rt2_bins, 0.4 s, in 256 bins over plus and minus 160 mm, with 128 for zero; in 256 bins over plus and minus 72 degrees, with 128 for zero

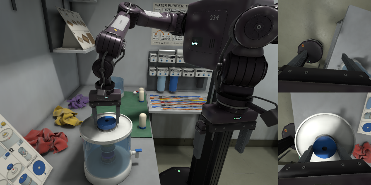R 556 -46 993, -1 0 -100, 93 -36 -1, 71. L 382 300 1048, 0 0 -100, 94 -33 0, 110. Base. Camera 726 469 1322, -48 -80 -36, -86 50 3

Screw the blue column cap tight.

0 128 128 128 128 129 46 112 128 128 128 128 128 128 0 128 128 128
